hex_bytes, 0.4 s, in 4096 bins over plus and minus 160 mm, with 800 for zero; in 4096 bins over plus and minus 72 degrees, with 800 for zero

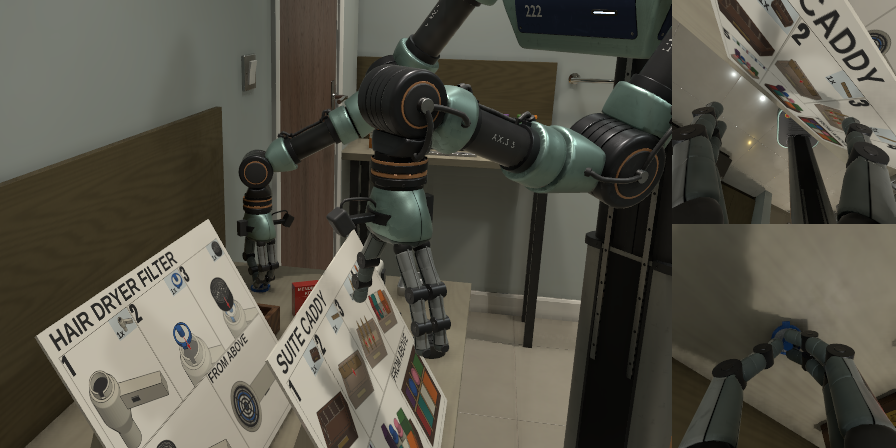R -153 558 1442, 0 100 0, 61 0 -80, 1, tips 0 -9 146, 12 9 147, -12 9 147. L 69 329 749, 0 100 0, -47 0 88, 126, tips 0 75 145, 12 -74 147, -12 -74 147. Base. Camera 581, 0 29 96, 100 -2 0

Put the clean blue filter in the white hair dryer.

8037F37D5800800800FFF8008008008007EC7FB8007EE7FB800800800800800800000800800800800800800800800800800800800
